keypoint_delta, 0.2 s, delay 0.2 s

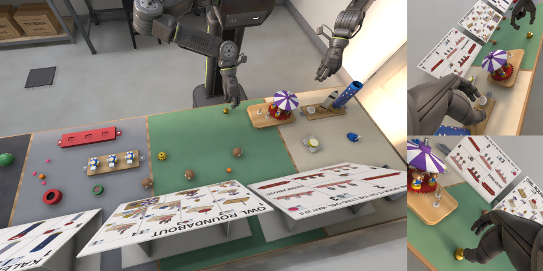R 137 644 538, 1 100 0, 28 0 -96, 35, tips 12 16 104, 20 64 105, 5 63 105, -8 34 55, -18 33 50. L 498 576 626, 0 100 0, 29 1 96, 26, tips 13 -20 105, 20 -58 105, 5 -59 105, -9 -34 55, -18 -34 49. Base. Camera 726, 2 87 50, 100 -3 0

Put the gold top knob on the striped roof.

R482513502499500506501501497t500500500i500501500r500500500l500500500 L500500500502500504499500496t499500500m500500500r500500499l500500500 B500500500
